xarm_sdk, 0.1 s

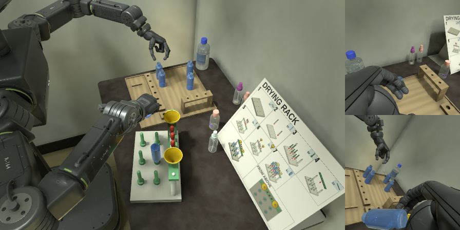R 439 -167 228, 11 30 -95, 70 65 29, 28, tips 13 17 105, 20 57 105, 5 58 105, -9 35 50, -18 34 45. L 554 165 183, -8 -64 -76, -100 1 9, 32, tips 12 -17 104, 20 -61 106, 5 -62 106, -8 -34 55, -18 -33 50. Base. Camera 383 -762 875, 15 65 -75, 97 -24 -1
right.set_servo_cartesian([438.8, -167.3, 228.0, 163.0, -7.7, 135.4])
right.set_gripper_position(294)
right.move_thumb(13.0, 17.1, 104.7)
right.move_index(20.1, 57.3, 105.3)
right.move_middle(5.3, 57.8, 105.0)
right.move_ring(-8.8, 35.1, 49.8)
right.move_little(-18.2, 34.3, 45.3)
left.set_servo_cartesian([553.8, 164.8, 182.7, 173.2, -39.7, -86.4])
left.set_gripper_position(340)
left.move_thumb(12.3, -16.7, 104.2)
left.move_index(20.0, -61.4, 105.6)
left.move_middle(4.9, -61.5, 105.7)
left.move_ring(-8.4, -34.1, 55.3)
left.move_little(-17.6, -33.1, 50.0)
base.move(0.0, 0.0, 0.0)

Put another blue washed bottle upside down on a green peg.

right.set_servo_cartesian([433.7, -200.3, 227.1, 165.4, 0.7, 142.2])
right.set_gripper_position(139)
right.move_thumb(13.3, 25.0, 103.1)
right.move_index(19.4, 52.4, 104.1)
right.move_middle(5.2, 55.3, 104.3)
right.move_ring(-9.0, 35.3, 49.7)
right.move_little(-17.9, 34.3, 45.2)
left.set_servo_cartesian([555.6, 169.3, 176.8, 175.1, -30.8, -88.5])
left.move_ring(-8.5, -34.5, 54.8)
left.move_little(-17.9, -33.6, 49.3)
base.move(0.0, -0.1, 0.0)
